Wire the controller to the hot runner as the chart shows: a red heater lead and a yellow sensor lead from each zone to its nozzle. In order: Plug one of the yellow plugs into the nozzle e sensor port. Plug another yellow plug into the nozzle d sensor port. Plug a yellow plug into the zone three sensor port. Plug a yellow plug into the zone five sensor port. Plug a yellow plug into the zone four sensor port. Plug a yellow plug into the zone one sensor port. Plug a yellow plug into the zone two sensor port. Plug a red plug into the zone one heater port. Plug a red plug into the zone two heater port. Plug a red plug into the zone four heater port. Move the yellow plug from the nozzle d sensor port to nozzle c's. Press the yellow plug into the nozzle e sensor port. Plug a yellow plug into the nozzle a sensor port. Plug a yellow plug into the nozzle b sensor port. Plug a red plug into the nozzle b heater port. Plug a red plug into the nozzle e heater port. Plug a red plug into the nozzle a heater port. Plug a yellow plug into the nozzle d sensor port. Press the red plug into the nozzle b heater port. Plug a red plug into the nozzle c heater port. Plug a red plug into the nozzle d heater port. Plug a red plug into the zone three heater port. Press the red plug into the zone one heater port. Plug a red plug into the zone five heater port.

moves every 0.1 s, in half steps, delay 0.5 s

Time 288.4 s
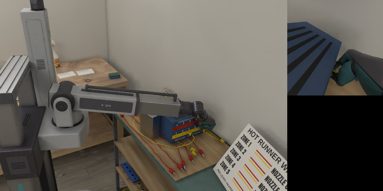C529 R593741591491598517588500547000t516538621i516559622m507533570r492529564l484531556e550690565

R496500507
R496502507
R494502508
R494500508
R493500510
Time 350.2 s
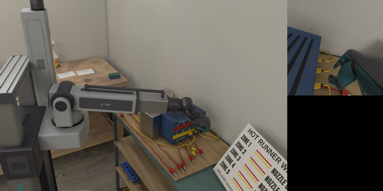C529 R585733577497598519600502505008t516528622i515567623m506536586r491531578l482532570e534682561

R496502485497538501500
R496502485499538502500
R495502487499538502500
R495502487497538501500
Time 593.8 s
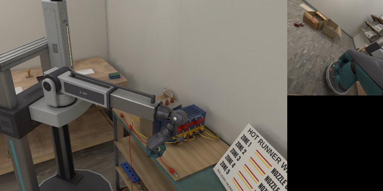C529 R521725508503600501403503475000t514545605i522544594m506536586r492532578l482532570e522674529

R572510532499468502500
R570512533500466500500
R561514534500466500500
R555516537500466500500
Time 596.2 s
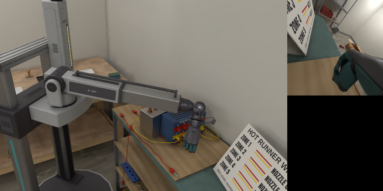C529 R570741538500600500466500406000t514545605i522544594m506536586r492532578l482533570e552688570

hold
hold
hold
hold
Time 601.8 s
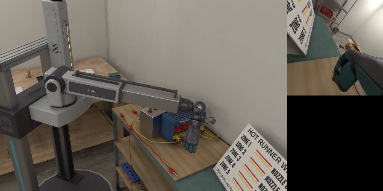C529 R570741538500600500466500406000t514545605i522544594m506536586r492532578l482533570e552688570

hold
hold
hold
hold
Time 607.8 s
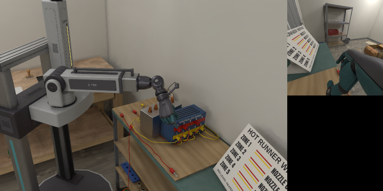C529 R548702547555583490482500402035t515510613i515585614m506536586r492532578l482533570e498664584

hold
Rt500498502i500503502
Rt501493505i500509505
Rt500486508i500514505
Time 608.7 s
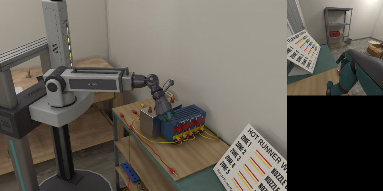C529 R545698549561579490483500401040t515508615i515589616m506536586r492532578l482533570e492663585

hold
hold
B495499502
B485497507
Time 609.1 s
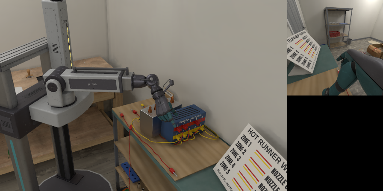C529 R545698549561579490483500401063t516492622i515603619m506536586r492532578l482533570e492663585

B473494512
B462492516
B454490520
B447489523
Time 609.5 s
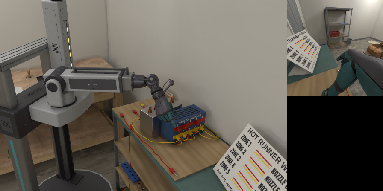C529 R545698549561579490483500401066t515490622i516604618m506536586r492532578l482533570e492663585

R499500497 B441487525
B438486527
B438486528
B438487527
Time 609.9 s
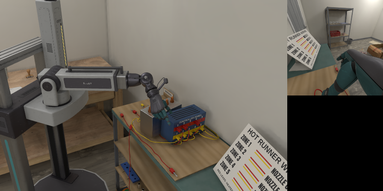C529 R536699557561579492487500401066t515489622i516604618m506536586r492532578l482533570e481663592

B442487525
B448488522
B457491519
B466493515
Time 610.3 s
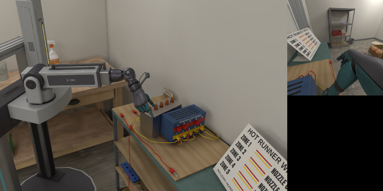C529 R514698574561579496494500400066t515489622i516604618m506536586r492532578l482533570e457663604

B477495510
B489498505
hold
hold
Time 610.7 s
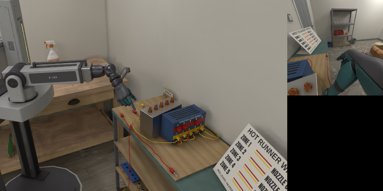C529 R493698588562579500501500400066t515489622i516604618m506536586r492532578l482533570e432663615

hold
hold
hold
hold
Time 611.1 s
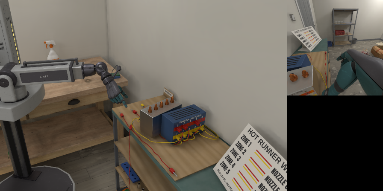C529 R480698595562579503505500400066t515489622i516604618m506536586r492532578l482533570e421663619

hold
hold
R498516503498502499500t500503500i500498501
R495534511496506495500t500506500i499495502
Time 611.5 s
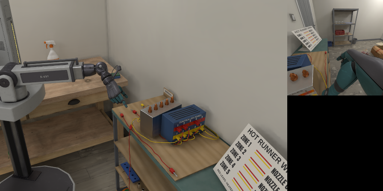C529 R481698595561579503505500400066t515489622i516604618m506536586r492532578l482533570e421663619

R492550519494510494500t500509500i499492502
R490560525494512494500t500510500i499490503
R490564525493512493500t500511500i500490502
R489566524493512493500t500511500i500492502
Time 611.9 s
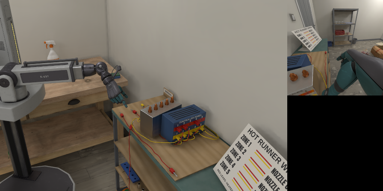C529 R481699595562579503505500400066t515490622i516604618m506536586r492532578l482533570e421663619

R492566523493512493500t500511500i500492501
R496566524494512494500t500509500i500492501
R498566525494510494500t500507500i500491501
R497564522495508497500t500505500i500490501
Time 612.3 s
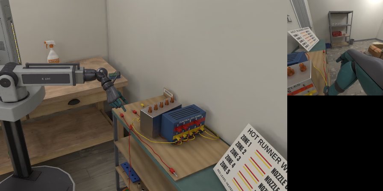C529 R479710600565576494497495400050t515500622i515594621m506536586r492532578l482533570e420673626

R500564522495508497500t500504500i500489500
R503562521497506498500t500504500
R503548517498504499500t500506500
R502534511498502499500t500507500i500497500
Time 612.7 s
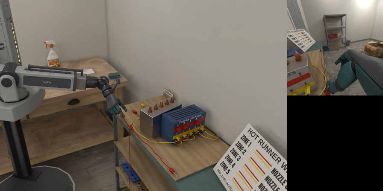C529 R477723604569571485489491401035t515511622i515586623m506536586r492532578l482533570e419688634

R502518504t500499500i500496500
Rt501514496i502480496m501499498r500499497l501499498
Rt500502500i499500500m501500500r500499500l500500501
Rt500506499i500497500l500500501
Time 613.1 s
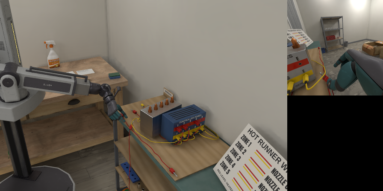C529 R477737610570568478483487402022t515517622i515573623m506536586r492532578l482533570e421702641

Rt500497501i499510501m500501501
hold
hold
hold
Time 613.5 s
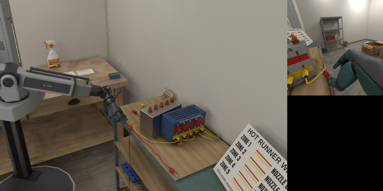C529 R477742611570567477482486403013t515523622i516565623m506536586r492532578l482532570e422706643

hold
R505506496
R511510495
R516514494
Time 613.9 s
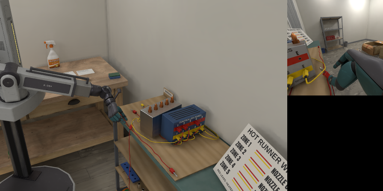C529 R477741611570567477482486403012t515526621i515569623m507536586r492531578l482532570e422706643

R517516492
R520518492
R520518492
R520518492
R517518492
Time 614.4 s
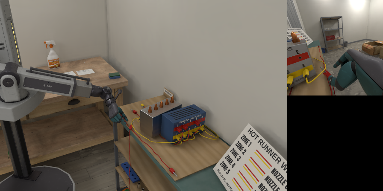C529 R479743611570568477482486403013t515525622i515569623m507536586r492531578l482532570e423707643

R513514495
R511508495
R507504497
hold
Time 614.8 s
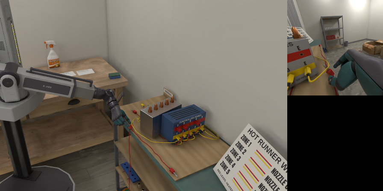C529 R482746610570567477482486403013t515525622i515569623m507536586r492531578l482532570e427711642

hold
Rt500501501i500496500
Rt500504500i501493499
Rt500505500
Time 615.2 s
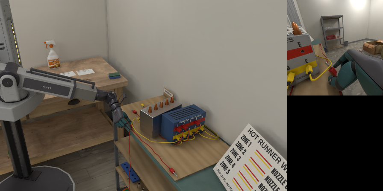C529 R485749609570567477482486403013t515525622i515570623m507536586r492531578l482532570e430713641

Rt500505500
Rt500504500i500501500
Rt500504500
Rt500504500
Rt500504500
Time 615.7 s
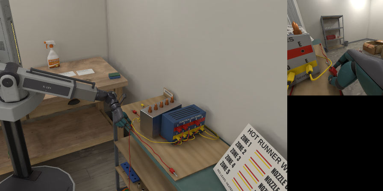C529 R486750609570568477482486403008t515527622i516565622m507536586r492531578l482532570e430713642

Rt500504500i500501500
Rt499504500i499505501
Rt499500500
Rt502516493i502486497m500499498r500500498l501500499
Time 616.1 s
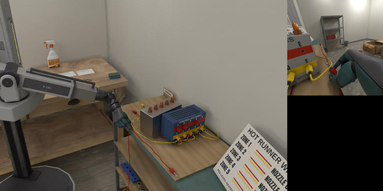C529 R486750609570568477482486403003t515532622i516564622m507536586r492531578l482532570e430713642

Rt505531483i506465488m500498496r500499496l502499496
Rt500501500i500497500m500500501r499500500l501500500
Rt502516493i503482495m500499499r500500498l500500499
Rt504530482i506465486m500499496r500499496l501500497
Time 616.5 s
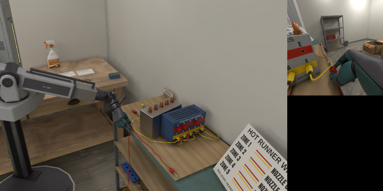C529 R486750609570568477482486403001t515537622i515568623m507536586r492531578l482532570e430713642

Rt507538474i509457479m500498496r500499496
Rm500498496r500499496l502500496
Rt507537475m500498496r500499496l501500496
Rm500499496r500499496
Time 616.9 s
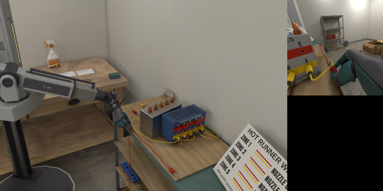C529 R486750609570568477482486403000t515539621i515566623m507536585r491531577l482532568e430713642

Rm500499496r500499496l501499496
Rm500499496r500499496l501500496
Rm500499496r500499496
Rm500499496r500500496l500500498
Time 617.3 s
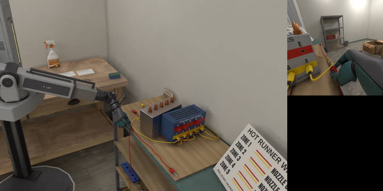C529 R486750609570568477482486403000t515540620i515564622m506534582r492530573l483531564e430713642

Rm500499496r500500496l500500499
Rm501499496
Rm501499496
hold
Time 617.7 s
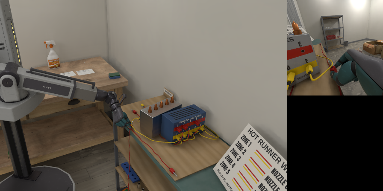C529 R486750609570568477482486403000t515540620i515564622m506534579r492528569l484531560e430713642

Rm500500497r500501498
hold
hold
hold
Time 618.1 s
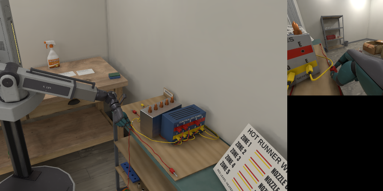C529 R486750609570568477482486403000t515540620i515564622m507533573r492528565l483531557e430713642

hold
hold
hold
hold
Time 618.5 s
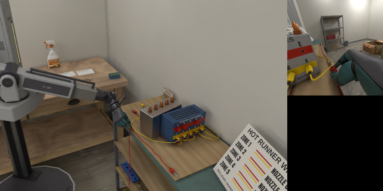C529 R486750609570568477482486403000t515540620i515564622m507533570r492529565l483531557e430713642

R498498496503502507500
R494496494505502513500
R492496494508504520500
R489496495509504526500
R489496495511502527500
R490498493511502527500
